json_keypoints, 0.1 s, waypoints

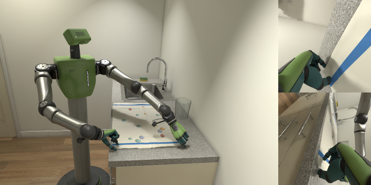R 650 50 16, 35 52 -78, -75 65 9, 18, tips 15 23 124, 15 69 126, 6 44 74, -10 40 66, -22 39 59. L 815 419 16, 19 56 -81, -92 40 6, 17, tips 15 -25 124, 15 -70 126, 7 -43 74, -10 -40 66, -22 -39 60. Camera 1493 -336 701, -79 50 -36, 52 86 4
{"right": {"points": [607.8, -12.3, 110.0, 664.1, 37.2, 14.4, 635.4, 62.0, 17.9], "thumb": [15.0, 23.3, 124.2], "index": [15.3, 69.0, 125.7], "middle": [6.3, 43.8, 74.4], "ring": [-9.6, 40.3, 66.2], "little": [-21.5, 38.9, 59.4]}, "left": {"points": [791.9, 352.1, 112.2, 798.3, 426.7, 16.6, 832.2, 412.0, 14.5], "thumb": [15.2, -24.7, 124.2], "index": [15.2, -70.1, 125.8], "middle": [6.5, -43.2, 73.8], "ring": [-10.1, -40.1, 65.8], "little": [-21.7, -39.0, 59.5]}}

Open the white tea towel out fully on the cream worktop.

{"right": {"points": [604.4, -11.2, 112.9, 660.0, 38.9, 17.3, 632.2, 62.8, 20.7], "thumb": [17.9, 25.1, 124.2], "index": [15.1, 69.5, 125.7], "middle": [6.2, 43.5, 74.3], "ring": [-9.6, 40.3, 66.4], "little": [-21.3, 39.0, 58.8]}, "left": {"points": [788.9, 354.6, 115.4, 795.2, 429.1, 19.7, 828.6, 414.6, 17.6], "thumb": [14.9, -24.5, 124.3], "index": [15.7, -69.2, 126.0], "middle": [6.5, -43.2, 73.9], "ring": [-10.1, -40.2, 65.8], "little": [-21.2, -39.1, 59.2]}}
